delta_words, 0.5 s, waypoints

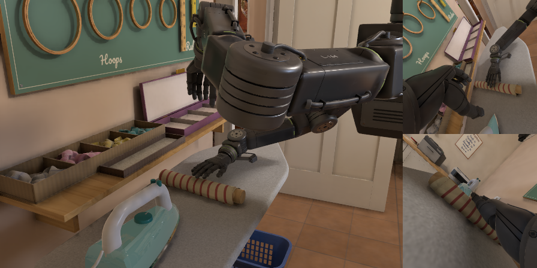R 32 486 981, -31 85 -43, -48 -53 -70, 25, tips 47 87 62, 22 120 81, 4 129 86, -15 122 81, -33 103 72. L 15 171 817, 0 100 0, 25 0 -97, 62, tips 12 -2 104, 18 -77 106, 3 -76 105, -11 -76 103, -23 -76 91. Base. Camera 1366, 0 30 95, 100 0 0

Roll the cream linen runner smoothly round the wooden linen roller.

R right 3 down 10 away 5 tipaway 0 open 1t501500500i500500500m500500500r499500501l499499501 L right 0 open 1t500500500i500500500m500501500r500500500l500499500
